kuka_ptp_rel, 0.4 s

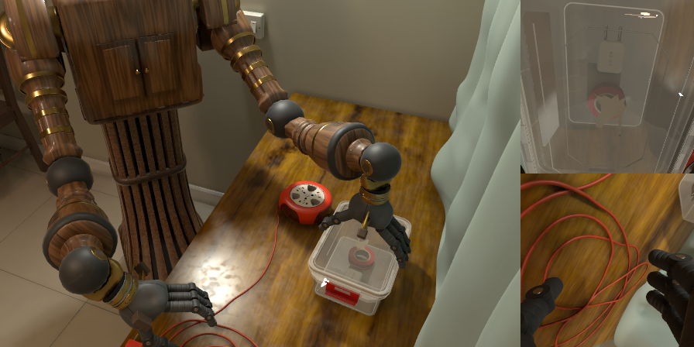R joints 46 -2 60 35 -88 -81, 742 -75 100, 24 60 -76, -2 79 62, 84, tips 0 -54 145, 23 47 146, 0 47 146, -23 47 146. L joints 52 11 57 7 -109 33, 697 344 102, 0 0 -100, -78 -63 -1, 126, tips 0 96 130, 23 -93 134, 0 -93 134, -23 -92 134. Torso joints 681. Camera 1213 -138 852, -71 31 -63, 40 92 0

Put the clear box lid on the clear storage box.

R: PTP_REL {A1 -3.38, A2 -1.00, A3 -1.64, A4 17.51, A5 13.78, A6 3.90}
R: GRIP(74.3)
R: SET_thumb({thumb_x 0.0, thumb_y 1.4, thumb_z 0.0})
R: SET_index({index_x 0.0, index_y -2.4, index_z -0.1})
R: SET_middle({middle_x 0.0, middle_y -2.4, middle_z -0.1})
R: SET_ring({ring_x 0.0, ring_y -2.4, ring_z -0.1})
L: PTP_REL {A1 3.86, A2 -8.49, A3 -6.52, A4 -5.65, A5 3.12, A6 1.40}
